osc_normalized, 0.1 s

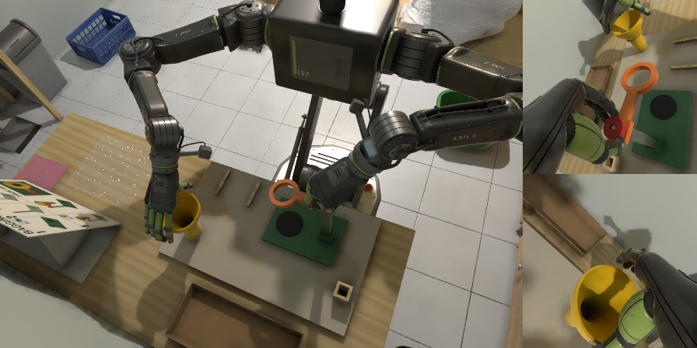R 565 -195 148, 1 1 -100, 98 19 1, 96, tips 15 -29 113, 21 122 113, 4 123 114, -13 123 111, -29 119 90. L 442 146 248, 0 1 -100, -65 76 0, 25, tips 15 -25 124, 24 -65 125, 6 -66 125, -10 -43 56, -22 -41 51. Base. Camera 777 244 947, -42 -31 -85, -42 90 -12

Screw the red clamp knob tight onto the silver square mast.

[0.000, 0.000, 0.000, 0.000, 0.000, 0.000, -1.00, 0.000, 0.000, 0.000, 0.000, 0.000, 0.000, 0.000, 0.000, 0.000, 0.000, 0.000, 0.000, 0.000, 0.000, 0.000, 0.000, 0.004, 0.000, 0.006, 0.004, -0.297, 0.78, 0.000, 0.000, 0.000, 0.000, 0.000, 0.000, 0.000, 0.000, 0.000, 0.000, 0.000, 0.000, 0.000, 0.000, 0.000, 0.000, 0.000, 0.000]
